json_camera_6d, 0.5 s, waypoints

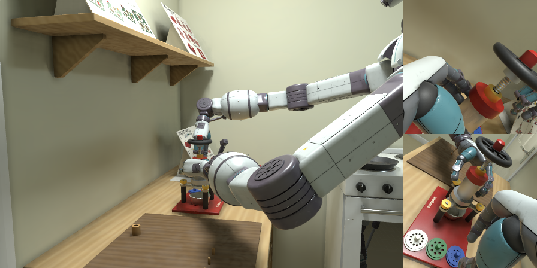R 5 108 1531, 1 99 12, -33 11 -94, 15, tips 22 33 153, 23 83 155, 9 54 93. L -3 146 1335, 19 24 95, 98 1 -20, 68, tips 22 -13 154, 34 -102 155, 9 -102 155. Base. Camera 457, -1 -99 -12
{"right": {"position": [0.005, 0.108, 1.531], "rotation": [0.945, 0.031, -0.326, -0.327, 0.112, -0.938], "gripper": 0.015, "thumb": [0.022, 0.033, 0.153], "index": [0.023, 0.083, 0.155], "middle": [0.009, 0.054, 0.093]}, "left": {"position": [-0.003, 0.146, 1.335], "rotation": [0.057, -0.971, 0.231, 0.980, 0.010, -0.198], "gripper": 0.068, "thumb": [0.022, -0.013, 0.154], "index": [0.034, -0.102, 0.155], "middle": [0.009, -0.102, 0.155]}, "base": [0.000, 0.000, 0.000]}

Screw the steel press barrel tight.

{"right": {"position": [0.005, 0.108, 1.531], "rotation": [0.945, 0.031, -0.326, -0.327, 0.112, -0.938], "gripper": 0.015, "thumb": [0.022, 0.033, 0.153], "index": [0.023, 0.084, 0.155], "middle": [0.009, 0.054, 0.093]}, "left": {"position": [0.000, 0.146, 1.337], "rotation": [-0.133, -0.970, 0.203, 0.929, -0.051, 0.368], "gripper": 0.068, "thumb": [0.021, -0.014, 0.154], "index": [0.034, -0.102, 0.155], "middle": [0.009, -0.101, 0.154]}, "base": [0.000, 0.000, 0.000]}
